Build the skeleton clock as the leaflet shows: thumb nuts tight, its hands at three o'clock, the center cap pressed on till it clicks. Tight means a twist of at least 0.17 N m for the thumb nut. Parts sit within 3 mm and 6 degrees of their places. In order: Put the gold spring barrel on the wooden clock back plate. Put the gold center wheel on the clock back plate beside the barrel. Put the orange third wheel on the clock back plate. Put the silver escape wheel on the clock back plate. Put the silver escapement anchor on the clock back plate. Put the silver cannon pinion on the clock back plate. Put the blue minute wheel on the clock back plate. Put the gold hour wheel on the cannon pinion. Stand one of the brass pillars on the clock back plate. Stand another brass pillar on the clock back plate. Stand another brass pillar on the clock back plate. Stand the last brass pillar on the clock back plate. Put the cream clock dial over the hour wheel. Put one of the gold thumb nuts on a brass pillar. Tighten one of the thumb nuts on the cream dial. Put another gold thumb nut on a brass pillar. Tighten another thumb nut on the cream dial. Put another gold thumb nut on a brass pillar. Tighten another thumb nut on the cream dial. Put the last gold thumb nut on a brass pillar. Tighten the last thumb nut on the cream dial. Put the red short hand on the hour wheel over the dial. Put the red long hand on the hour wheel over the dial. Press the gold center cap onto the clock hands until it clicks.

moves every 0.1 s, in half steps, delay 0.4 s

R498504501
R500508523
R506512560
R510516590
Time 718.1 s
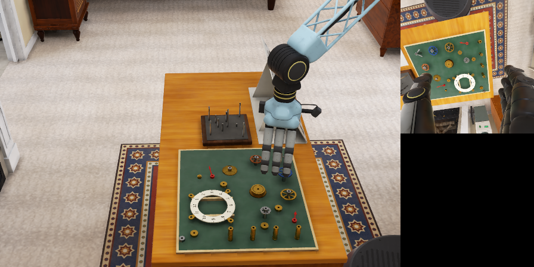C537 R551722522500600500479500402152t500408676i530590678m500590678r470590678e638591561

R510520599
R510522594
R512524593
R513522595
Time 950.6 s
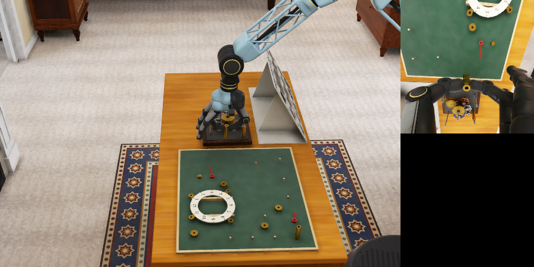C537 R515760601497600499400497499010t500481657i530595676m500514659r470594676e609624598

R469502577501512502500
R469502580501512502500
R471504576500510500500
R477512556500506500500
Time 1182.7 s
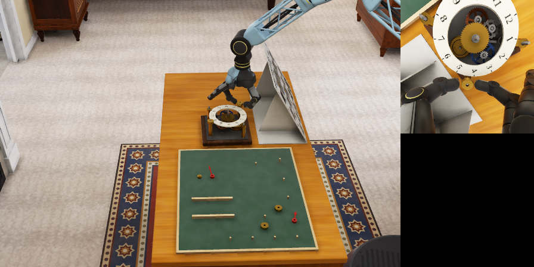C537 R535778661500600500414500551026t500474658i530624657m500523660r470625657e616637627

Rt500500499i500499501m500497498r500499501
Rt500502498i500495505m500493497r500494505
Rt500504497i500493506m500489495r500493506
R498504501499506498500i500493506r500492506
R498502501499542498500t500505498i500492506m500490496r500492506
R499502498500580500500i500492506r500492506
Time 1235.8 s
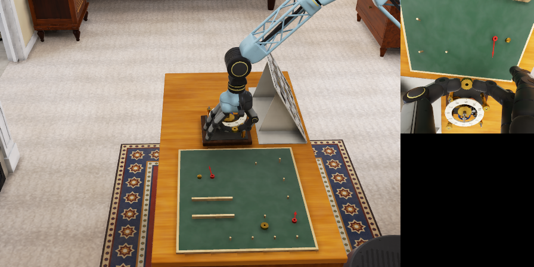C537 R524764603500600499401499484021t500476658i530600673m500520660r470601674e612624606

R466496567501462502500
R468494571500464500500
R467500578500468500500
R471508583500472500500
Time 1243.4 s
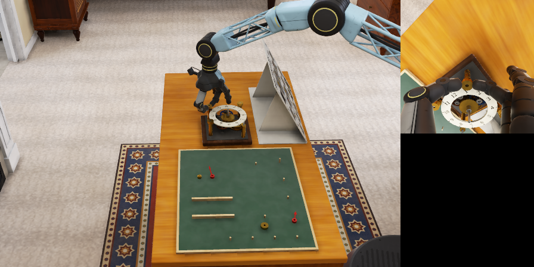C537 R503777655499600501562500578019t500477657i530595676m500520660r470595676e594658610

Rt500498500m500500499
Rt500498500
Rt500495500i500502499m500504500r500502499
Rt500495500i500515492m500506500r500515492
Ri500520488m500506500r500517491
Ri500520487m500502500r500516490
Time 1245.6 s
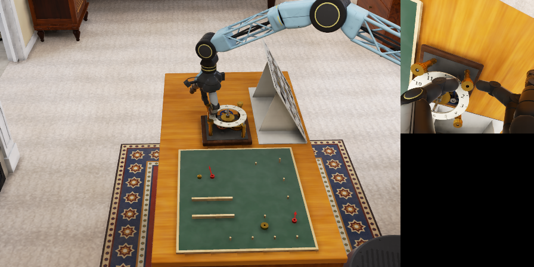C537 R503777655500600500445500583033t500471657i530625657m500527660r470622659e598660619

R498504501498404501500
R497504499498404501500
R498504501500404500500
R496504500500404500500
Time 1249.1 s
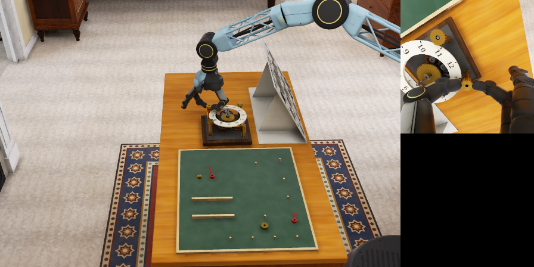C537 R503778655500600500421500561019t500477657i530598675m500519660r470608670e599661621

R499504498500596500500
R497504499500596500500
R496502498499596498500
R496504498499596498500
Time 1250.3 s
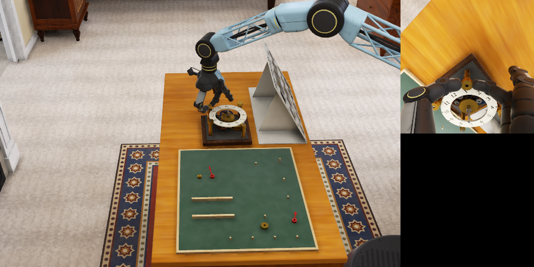C537 R503778655500600500562500578019t500477657i530598675m500519660r470608670e594660610

Ri500501500
Rt500499499m500500499
Rt500498500
Rt500496500m500502499
Rt500495500i500511494m500506499r500507495
Ri500518488m500506500r500508494
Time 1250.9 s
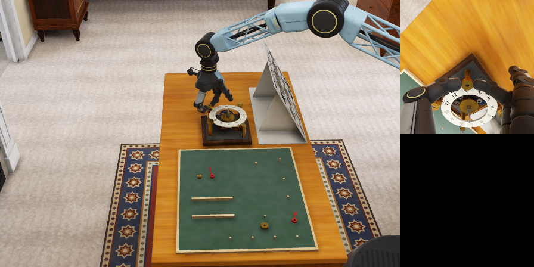C537 R503778655500600500562500579023t500476657i530598675m500522660r470608670e594660610

Rt500498501i500518488r500508494
Ri500515489m500501500r500507494
Ri500510492r500508493
R497504502500490500500m500499500r500507494
R497504502500456500500i500503497
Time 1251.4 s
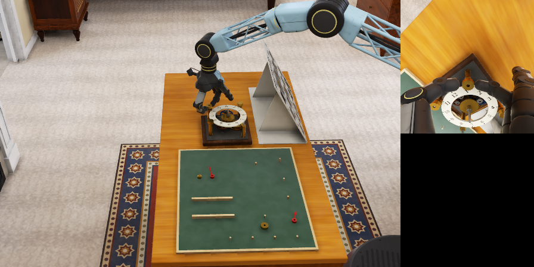C537 R503778654500600500562500579032t500471657i530611668m500527660r470614666e594660610

R498504501500422500500
R498504501500406500500i500503497r500501499
R498504501498404501500i500504496e524480532
R496504500497404499500e525484534
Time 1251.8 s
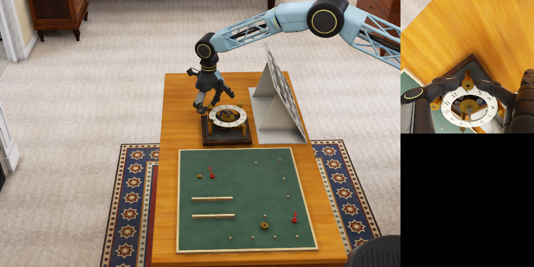C537 R503778655500600500558500582033t500471658i530622659m500527660r470623658e594660611

R498504504499404498500e524486532
R497504502500404500500i500503497
R496506500500404500500
R497504502500404500500
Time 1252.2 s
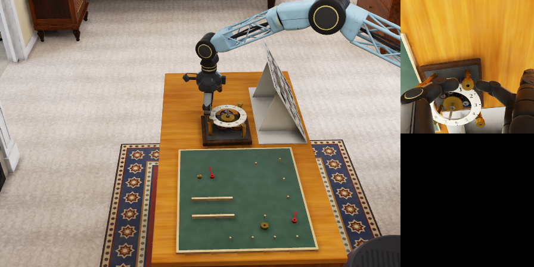C537 R503778655500600500488500599033t500471658i530622660m500527660r470625657e597660616

R497504502500404500500
R498504501498404501500i500503497
R498504501497404499500
R498504501499404498500
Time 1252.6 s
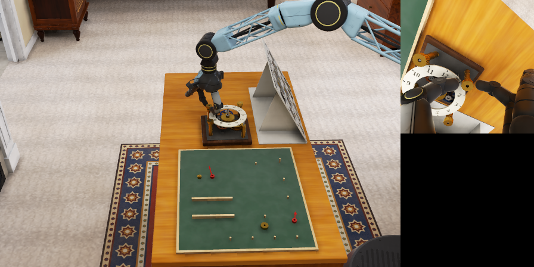C537 R503778655500600500429500570033t500471658i530621660m500527660r470625657e599661621

R496504500500404500500i500503497
R496504500500404500500e524490528
R497504502500404500500i500503497e525494529
R497504502500406500500i500503497
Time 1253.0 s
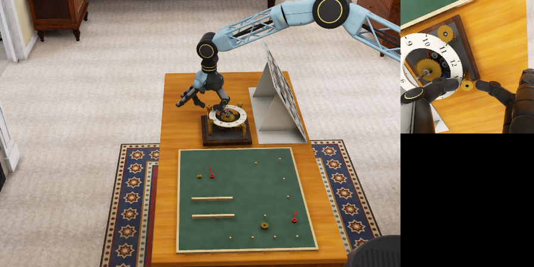C537 R503778655500600499402500519033t500471658i530620661m500527660r470625657e601663626

R497504499500408500500i500503497
R496502500500434500500i500503497
R497504502
hold
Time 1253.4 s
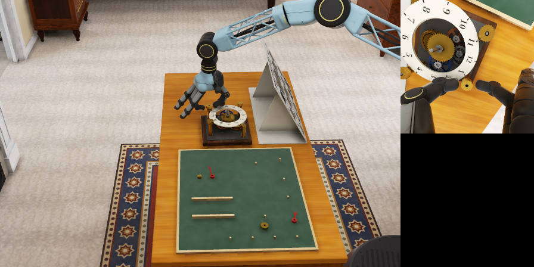C537 R503778656500600500412500453033t500471658i530618663m500527660r470625657e604665630

Rt500501500i500509492m500499500
R497504502500500500500t500504500i500509492m500496500
Rt500505500m500495500
Rm500495500
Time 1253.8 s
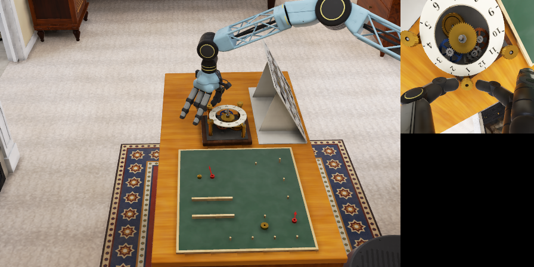C537 R503778656500600500435500424033t500471658i530616665m500527660r470625657e605666632

R497504499t500503500m500495500
Rt500503500m500495500
R497504499500502500500t500500499m500501500
R497504502500530500500i500504497m500497498r500499501
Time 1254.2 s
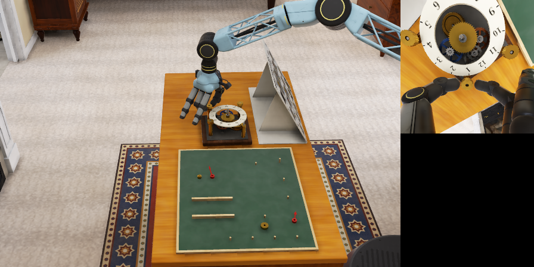C537 R503778656500600500435500424025t500474658i530620661m500523660r470625657e605666632

R497504502500566500500t500502498i500500499m500494497r500494505
R496504500500592500500t500505497i500495504m500490495r500493506
R498502501499598498500i500492506m500491496r500492506
R498502501499596498500t500506498i500492506m500491497r500492506e502472487
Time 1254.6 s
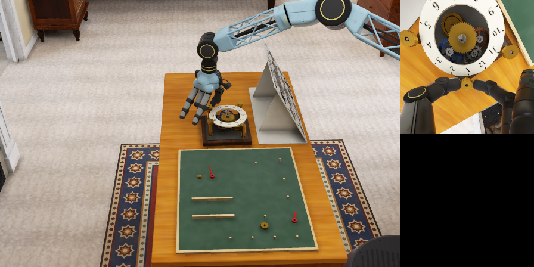C537 R503778656500600500426500433022t500475658i530622660m500521660r470624657e605666631

R497502499500596500500i500492506r500492506
R497502499500596500500i500492505r500492505
R497504499500596500500i500492505m500491496r500492505
R497504499502596499500i500492505r500492505
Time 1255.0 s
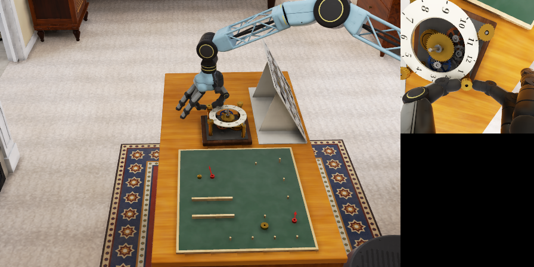C537 R503778656500600499401500485020t500476657i530614665m500519659r470616664e602664627

R497502499502596499500i500492505r500492505
R496502498500596500500i500493503r500492505
R496502498500596500500e500472481
R496502498500596500500
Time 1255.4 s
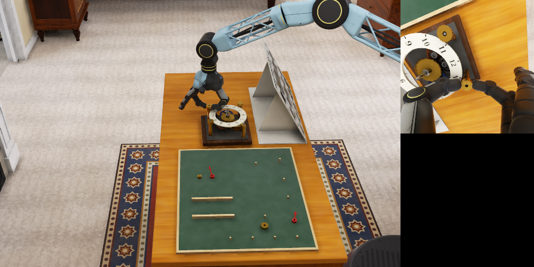C537 R503778656500600499414500550019t500476658i530605671m500519660r470606671e600662623

R496504498500596500500i500497501r500499500
R496502498500596500500
R496502498500596500500
R495502499500596500500m500490495r500498501
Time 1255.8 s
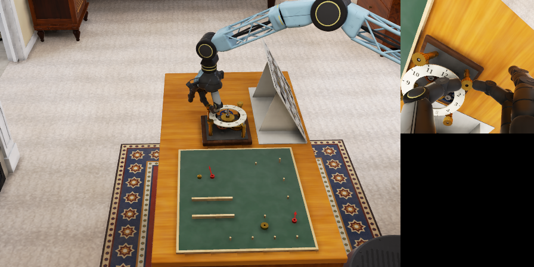C537 R503778655500600500472500596019t500477658i530598675m500519660r470598675e598660619

R495502499502596499500
R495502499501580497500
R495502499500544500500
hold
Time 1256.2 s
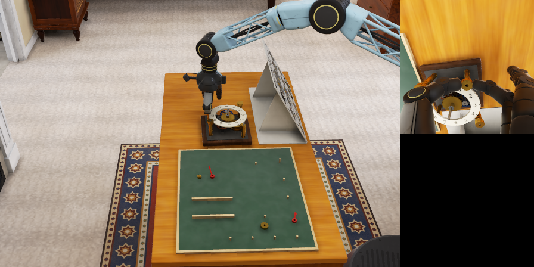C537 R503778655499600500538500593019t500477658i530595676m500520660r470597676e596659613

R495502499500500500500
hold
hold
Rt500504498m500492496r500499500
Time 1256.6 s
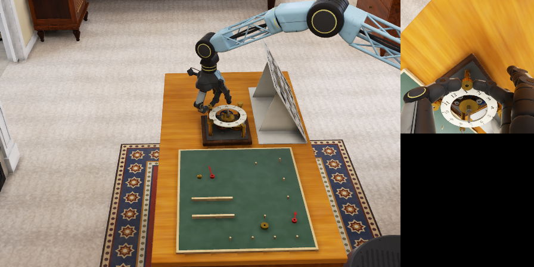C537 R503778655499600500562500578019t500477658i530595676m500520660r470596676e594659610

Rt500501500m500497499r500499500
Rt500499500m500500501r500501500
Rm500501500r500501500
Rt500499500
Rt500499500m500500499
Rt500497500m500501499
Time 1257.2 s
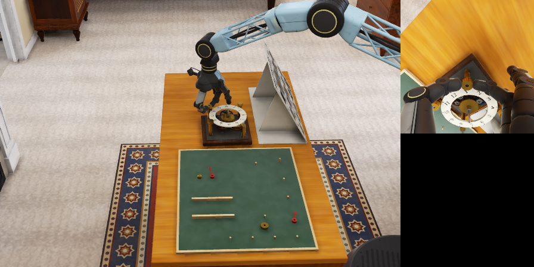C537 R503778655500600500562500578021t500477658i530595676m500521660r470595676e594659610

Rt500495500i500508496m500505499r500508496
Ri500518490m500505499r500516491
Ri500520488r500516490
Ri500518488m500501500r500514491
Ri500511492r500512490
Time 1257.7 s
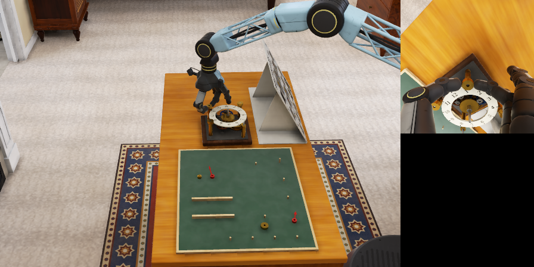C537 R503778655500600500562500578025t500475658i530595676m500524660r470596676e594660610

Ri500508494r500511491
Ri500505496
R498502501500496500500r500505496
R499502503500466500500
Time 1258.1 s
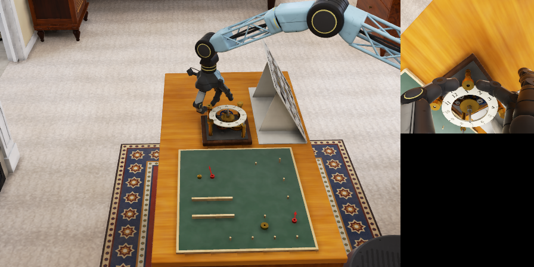C537 R503778655500600500562500578033t500471658i530619661m500528660r470617664e594660610

R498502504500430500500e519478524
R498504504500408500500e523482531
R497504502500404500500e522482529
R497504499500404500500
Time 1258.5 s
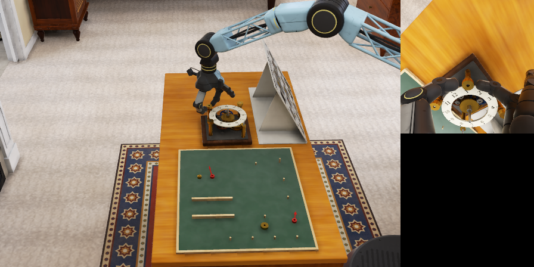C537 R503777655500600500556500583033t500471658i530624658m500527660r470625657e594659611

R496502500500404500500
R498504501500404500500
R498506501499404498500
R497504499497404499500
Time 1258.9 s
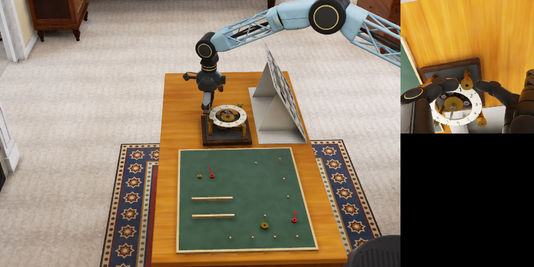C537 R503777655500600500502500600033t500471658i530624657m500527660r470625657e597660616

R496504500498404501500
R497504502500404500500
R498504501500404500500e522488529
R497504502500404500500e523492531
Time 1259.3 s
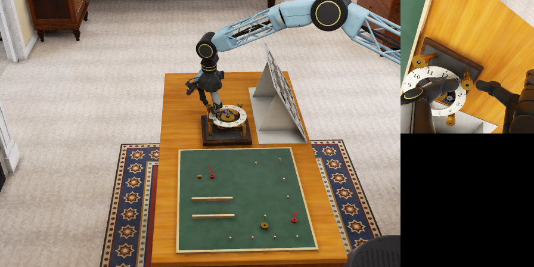C537 R503777655500600500432500574033t500471658i530624657m500527660r470625657e599661621

R497504502500406500500e523490531
R497504499500406500500
R496502498500404500500
R497506502499404498500
